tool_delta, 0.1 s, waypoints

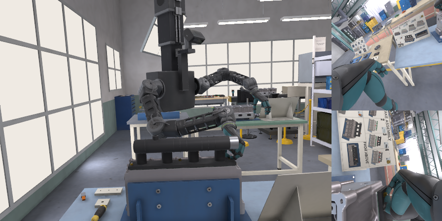R 242 326 909, -52 76 -39, 53 -6 -84, 0, tips 15 35 106, 19 53 107, 6 44 63, -10 42 56. L 631 235 1547, 0 100 -1, -50 0 86, 80, tips 15 1 124, 23 -95 125, 6 -95 126, -10 -40 66. Base. Camera 583, -1 12 99, 100 5 0

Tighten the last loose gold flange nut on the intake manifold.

R503497500509497512501t505517489i503483488m500500500r500499500 L499500499499500499499t500500500i500500500m500500500r500500500 B500500500
